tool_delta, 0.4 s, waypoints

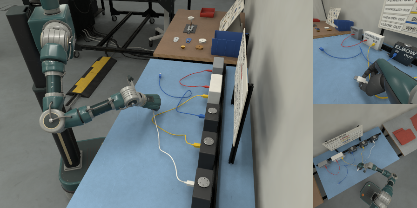R -46 793 976, -5 87 49, 98 -6 21, 3, tips 17 33 124, 16 59 125, 6 44 66, -10 40 58, -21 39 53. Base. Camera 845, -2 63 78, 100 3 0

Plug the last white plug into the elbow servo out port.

R506501478500500500497t501509497i501492498m500501497r500501498l500501499 B500500500
